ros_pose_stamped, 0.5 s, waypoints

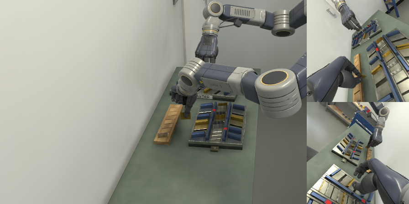R 518 -168 102, 0 0 -100, 9 100 0, 16, tips 15 31 125, 24 62 125, 6 62 125, -10 40 66, -22 39 60. L 564 115 75, 16 -3 -99, -29 95 -8, 0, tips 15 -41 125, 16 -53 126, 7 -45 63, -10 -42 56, -22 -42 51. Base. Camera 305 1344 759, 26 -85 -45, -97 -25 -8
right_pose: {position: {x: 0.5176, y: -0.1684, z: 0.1022}, orientation: {x: -0.043, y: -0.999, z: 0.001, w: 0.001}}
right_gripper: {position: 0.0155}
right_thumb: {thumb_x: 0.0146, thumb_y: 0.0311, thumb_z: 0.1246}
right_index: {index_x: 0.0239, index_y: 0.0617, index_z: 0.1251}
right_middle: {middle_x: 0.0060, middle_y: 0.0616, middle_z: 0.1254}
right_ring: {ring_x: -0.0101, ring_y: 0.0405, ring_z: 0.0660}
right_little: {little_x: -0.0215, little_y: 0.0387, little_z: 0.0600}
left_pose: {position: {x: 0.5638, y: 0.1145, z: 0.0754}, orientation: {x: -0.151, y: 0.985, z: -0.027, w: 0.080}}
left_gripper: {position: 0.0000}
left_thumb: {thumb_x: 0.0146, thumb_y: -0.0407, thumb_z: 0.1245}
left_index: {index_x: 0.0164, index_y: -0.0527, index_z: 0.1257}
left_middle: {middle_x: 0.0067, middle_y: -0.0452, middle_z: 0.0632}
left_ring: {ring_x: -0.0101, ring_y: -0.0422, ring_z: 0.0561}
left_little: {little_x: -0.0218, little_y: -0.0416, little_z: 0.0511}
base: {forward: 0.0000, left: 0.0000, turn_left: 0.000}

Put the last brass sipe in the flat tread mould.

right_pose: {position: {x: 0.5168, y: -0.1681, z: 0.1027}, orientation: {x: -0.043, y: -0.999, z: 0.000, w: 0.001}}
right_gripper: {position: 0.0159}
right_thumb: {thumb_x: 0.0148, thumb_y: 0.0312, thumb_z: 0.1247}
right_index: {index_x: 0.0240, index_y: 0.0615, index_z: 0.1253}
right_middle: {middle_x: 0.0060, middle_y: 0.0614, middle_z: 0.1257}
right_little: {little_x: -0.0213, little_y: 0.0386, little_z: 0.0600}
left_pose: {position: {x: 0.4776, y: 0.1505, z: 0.0796}, orientation: {x: -0.176, y: 0.972, z: -0.024, w: 0.152}}
left_thumb: {thumb_x: 0.0160, thumb_y: -0.0531, thumb_z: 0.1204}
left_index: {index_x: 0.0183, index_y: -0.0407, index_z: 0.1212}
left_middle: {middle_x: 0.0067, middle_y: -0.0449, middle_z: 0.0634}
left_ring: {ring_x: -0.0101, ring_y: -0.0437, ring_z: 0.0553}
left_little: {little_x: -0.0214, little_y: -0.0416, little_z: 0.0510}
base: {forward: -0.0001, left: 0.0001, turn_left: 0.000}
